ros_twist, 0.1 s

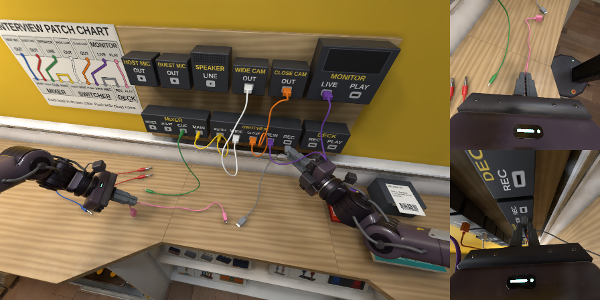R 544 -225 234, 89 45 0, 0 0 -100, 11. L 483 280 106, 6 -67 -74, -100 -9 1, 2. Base. Head -2 44. Camera 137 -3 658, 72 -3 -70, -4 -100 0

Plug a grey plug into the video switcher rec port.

right_twist: {linear: {x: 0.016, y: -0.004, z: 0.006}, angular: {x: 0.00, y: 0.00, z: 0.00}}
right_gripper: {position: 0.000}
left_twist: {linear: {x: 0.000, y: 0.000, z: 0.000}, angular: {x: 0.00, y: 0.00, z: 0.00}}
left_gripper: {position: 0.000}
cmd_vel: {linear: {x: 0.000, y: 0.000}, angular: {z: 0.00}}
head: {pan: 0.00, tilt: 0.00}
